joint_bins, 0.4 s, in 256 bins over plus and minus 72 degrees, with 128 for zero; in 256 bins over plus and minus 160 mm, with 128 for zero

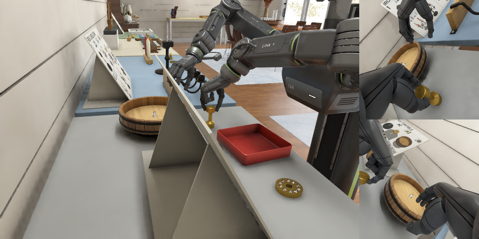R joints -46 138 44 116 59 -18 63, 549 -89 107, 27 21 -94, 74 58 34, 44, tips 13 11 105, 18 67 106, 4 67 105, -11 68 102, -23 70 92. L joints 114 34 -108 119 71 -60 68, 481 31 68, -1 0 -100, -91 42 1, 15, tips 13 -19 104, 12 -56 105, 5 -38 53, -9 -36 47, -18 -36 42. Torso joints 537. Base. Camera 758 753 366, -22 -89 -41, -97 23 1

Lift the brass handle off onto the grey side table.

128 128 128 128 128 128 128 139 128 128 128 128 128 128 128 128 128 128 128 128 128 128 128 128 128 128 128 128 128 128 64 127 141 130 127 114 131 128 128 128 128 128 128 128 128 128 128 128 128 128
